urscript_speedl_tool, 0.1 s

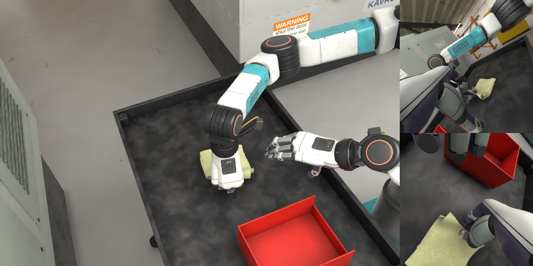R 17 827 584, -9 86 50, 14 50 -85, 3, tips 16 38 122, 22 54 121, 4 58 122, -13 53 120, -27 52 107. L 160 723 549, -37 91 20, 79 42 -44, 93, tips 15 10 122, 21 -103 119, 4 -104 123, -13 -103 120, -28 -99 100. Camera 1698, -6 74 67, 100 8 0

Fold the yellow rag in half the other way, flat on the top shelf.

speedl(in_tool([0.002, -0.032, -0.016, -0.18, 0.03, 0.03]), a=5) # right
rq_move(255) # right
set_thumb([0.000, 0.000, 0.000]) # right
set_index([0.000, 0.000, 0.000]) # right
set_middle([0.000, 0.000, 0.000]) # right
set_ring([0.000, 0.000, 0.000]) # right
set_little([0.000, 0.000, 0.000]) # right
speedl(in_tool([0.000, -0.007, -0.015, -0.04, 0.08, -0.13]), a=5) # left
rq_move(2) # left
set_thumb([0.000, -0.038, 0.003]) # left
set_index([-0.003, 0.034, 0.014]) # left
set_middle([0.000, 0.043, 0.000]) # left
set_ring([0.000, 0.032, -0.006]) # left
set_little([0.000, 0.035, 0.020]) # left
